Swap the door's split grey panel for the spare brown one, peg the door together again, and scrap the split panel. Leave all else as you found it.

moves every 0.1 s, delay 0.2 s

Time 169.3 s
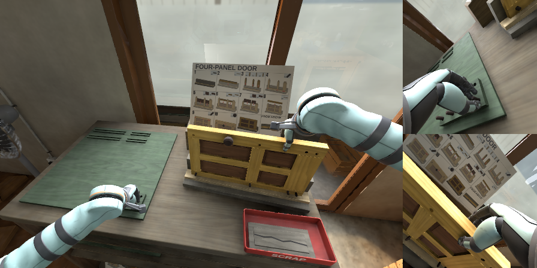C539 R567591351500600499526501597016t512523604i520551606m504552605e613560276 L444644333500600500514500401011t513473605i520449606m505451606e393608258 E514536

Lt500494500i500506500
Lt500497499i500502499m500502499
Lt500496498i499502498
hold
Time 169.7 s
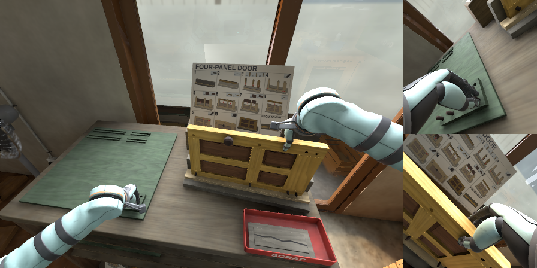C539 R567591351500600499526501597016t512523604i520551606m504552605e613560276 L444644333500600500514500401000t513469605i521454607m506457606e393608258 E514536

hold
L500497499
L500491499
L500484500
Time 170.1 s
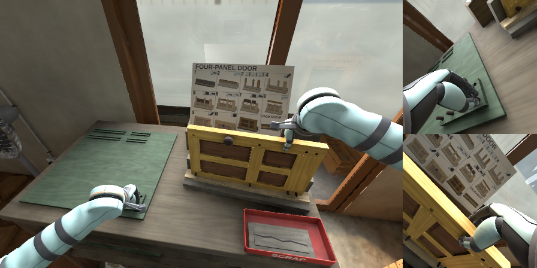C539 R567591351500600499526501597016t512523604i520551606m504552605e613560276 L444644333500600500514500401000t513468604i520454605m506457605e393608258 E514536

L500478500
L501474499500500501500
L508474500502501502500
L516477501505503502500
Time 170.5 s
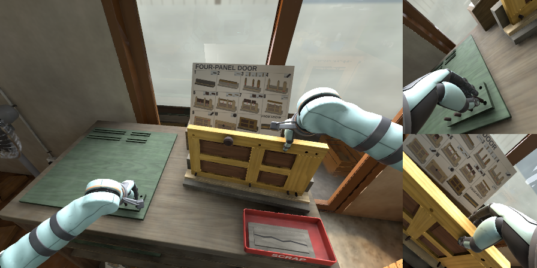C539 R567591351500600499526501597016t512523604i520551606m504552605e613560276 L444636333500600500514500401000t513468604i520453605m506457605e393607260 E514536

L528478502508506504500
L538478502512508506500
L547475503515510507500
L554473503516512507500e533510533
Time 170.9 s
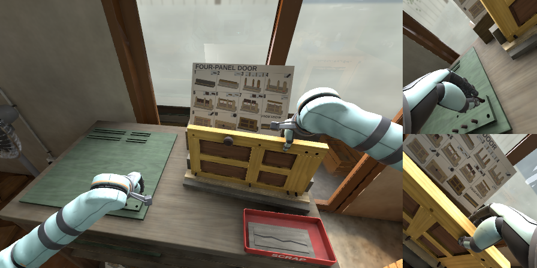C539 R567591351501600499526501597016t512523604i520551606m504552605e613560276 L453627334495599510507510401000t513468604i520453605m506457605e397609266 E514536

L556473502517513508500e535505535
L557475500518514508500e536502533
L558478497519514508500e535499532
L558481495519514509500e535494532
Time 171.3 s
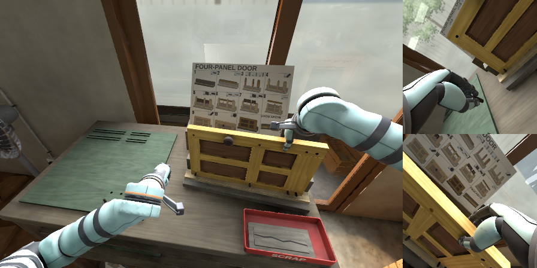C539 R567591351501600499526501597016t512523604i520551605m504552605e613560276 L476615337487592536487535407000t513468604i520454605m506457605e411614280 E514536

L557484493519514509500e534490531
L557487491519515509500e534487529
L557489489519515509500e534486527
L557490488519515508500e536483525
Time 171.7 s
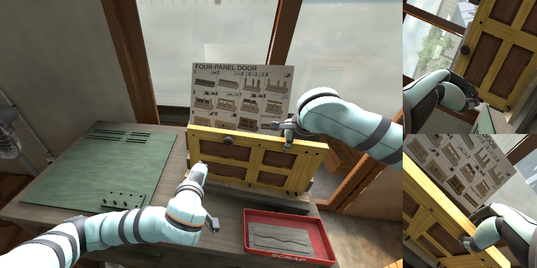C539 R567591350500600499526501597016t512523604i520551605m504552605e613560276 L499608335486578561466554423000t513468604i520453605m506457605e428612293 E514536

L556492488519515509500e536480524
Rt502523492i498488495 L556492488519515509500e538476523
L556492488519515509500e539474520
L555492489519515509500e540471517
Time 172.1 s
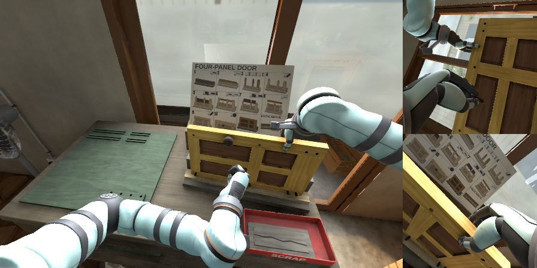C539 R567591350500600499526501597016t512523604i520551605m504552605e613560276 L528602331493551586441567455000t513468604i520453605m506457605e444605304 E514536

L555492490518515509500e540469514
L554492490518515510500e540468511
L551492491517514509500e537468507
L546492494515513508500e533468504
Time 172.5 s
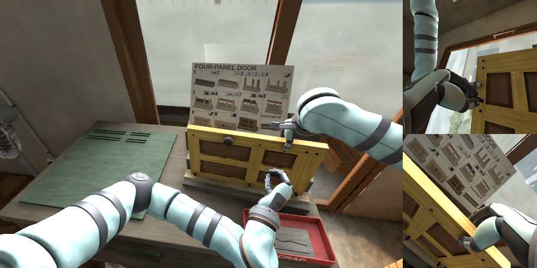C539 R567591350500600499526501597016t512522604i520551605m504552605e612560275 L553598326507523597425566490000t513468604i520453605m506457605e463594311 E514536

L538493504513512506500
L531496515511511505500
R498499499 L519497521507509503500
L508498521503506501500
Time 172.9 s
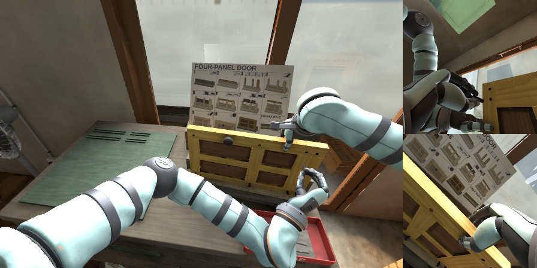C539 R567591350500600499526501597016t512522604i520551605m504551605e612560276 L573594325524501597420556519000t513468604i520453605m506457605e478581312 E514536

L502499514
hold
hold
hold
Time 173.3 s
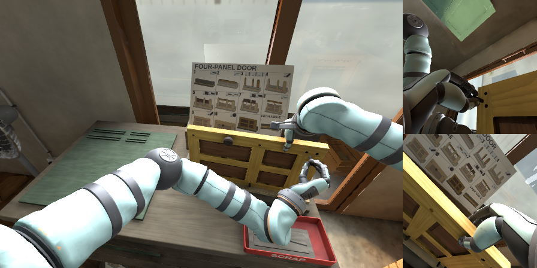C539 R567591350500600499526501597016t512522604i520551605m504551605e612560275 L578594332531496595420554528000t513468604i520453605m506457605e481575313 E514536

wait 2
L498499500
hold
L498499500
Lt501497499
hold
L498498499
L497497499500498500500
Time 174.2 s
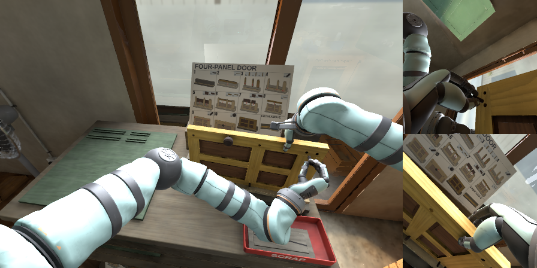C539 R567591350500600499526501597016t512522604i520551605m504551605e612560275 L578594332531497595420554528000t513468604i520453605m506457605e480575313 E514536

L496496499500496500500
L497497498500497500500
hold
hold
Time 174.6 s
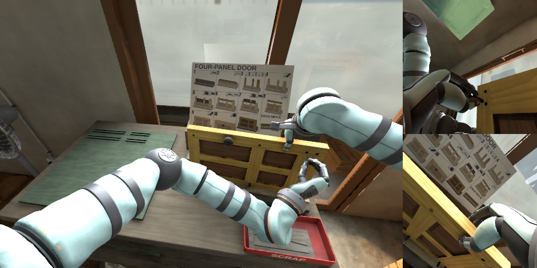C539 R567591350500600499526501597016t512522604i520551605m504551605e612560275 L577593332528497596419553525000t513468604i520453605m506457605e480575313 E514536

hold
L499498504e503496500
L500498509e503495500
L500498508e502497500
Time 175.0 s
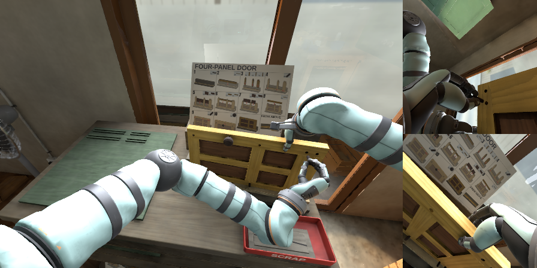C539 R567591350500600499526501597016t512522604i520551605m504551605e612560275 L577593332527497596419553524000t513468604i520453605m506457605e480576313 E514536

L499498505e501498501
L499497502
L500497501
L501498500
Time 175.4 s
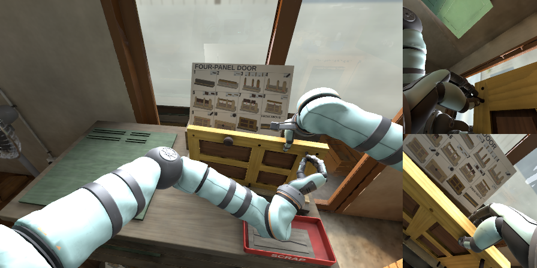C539 R567591350500600499526501597016t512522604i520551605m504551605e612560275 L578593336527497596419553524000t513468604i520453605m506457605e481574313 E514536

L501500499
L499501500
L497500501
L496498501
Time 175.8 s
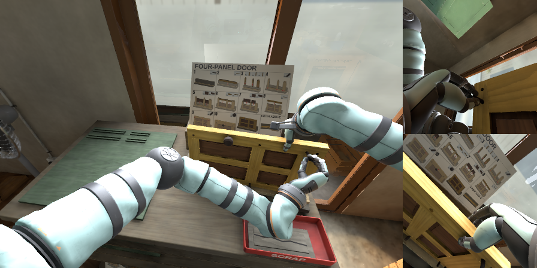C539 R567591350500600499526501597016t512522604i520551605m504551605e612560275 L579593336527497596419553524000t513468604i520453605m506457605e481574313 E514536

L497497501
L499497501
L500498502
L500498503
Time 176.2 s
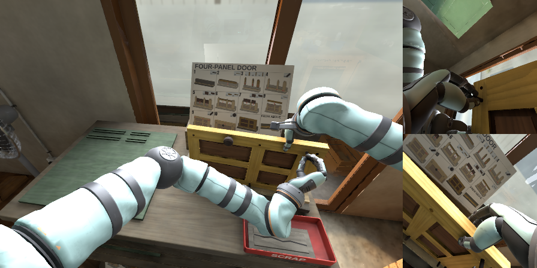C539 R567591350500600499526501597016t512522604i520551605m504551605e612560275 L578593337527497596419553524000t513468604i520453605m506457605e481574313 E514536

L500498504
L500499504
L500499504
L500498505
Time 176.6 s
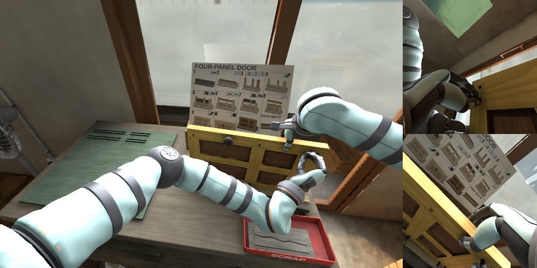C539 R567591350500600499526501597016t512522604i520551605m504551605e612560275 L579593338527497596419553524000t513468604i520453605m506457605e481573313 E514536

L499498504
hold
hold
hold
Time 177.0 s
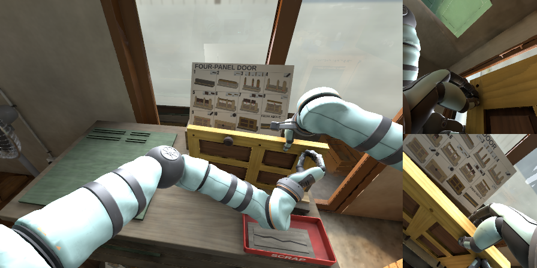C539 R567591350500600499526501597016t512523604i520551605m504551605e612560275 L579593340527497596419553524000t513468604i520453605m506457605e482573313 E514536

L499498500501500499500t500499500i500501500
Lt499500500i500501500
Lt500501500i500499500m500499500
Lt500502500i500498500m500498500
Lt500503500i500497500m500497500
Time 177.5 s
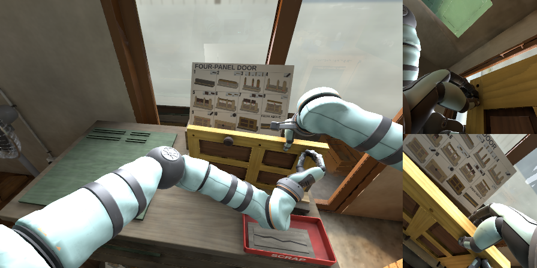C539 R567591350500600499526501597016t512523604i520551605m504552605e612560275 L579593340527496596419554525001t513468604i520453606m506457605e482573313 E514536

Lt500504500i500497500m500496500
Lt500511500i500492500m500487500
L498499498t500513500
L496499490499500500500t499513500
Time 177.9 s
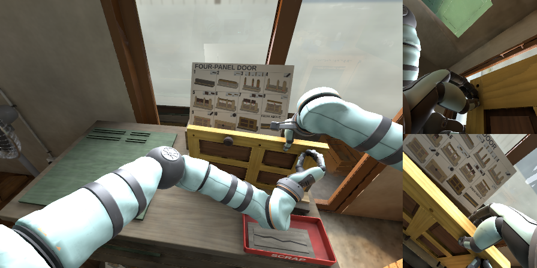C539 R567591350500600499526501597016t512523604i520551605m504552605e612560275 L579593340527496596420554525005t513470604i520450606m506454605e482573313 E514536

L494499481t499505500e498502500
L492499472499499500500t500498501e498505499
L489499466498498500500e497510498
L482500470495496499500
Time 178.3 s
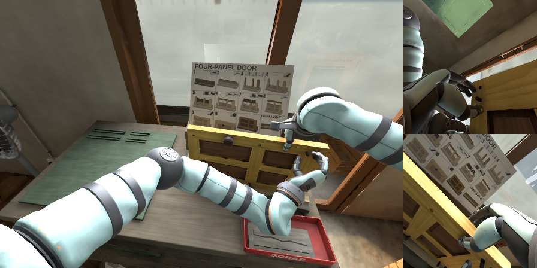C539 R567591350500600499526501597016t512522604i520551605m504551605e612560275 L578593337527497596419554524026t513482604i520443606m506443605e481574313 E514536

L474501479492495497500t500498500
L464503492489493495500
L456504503487490493500e469525500
L448505508485487491500e463527498
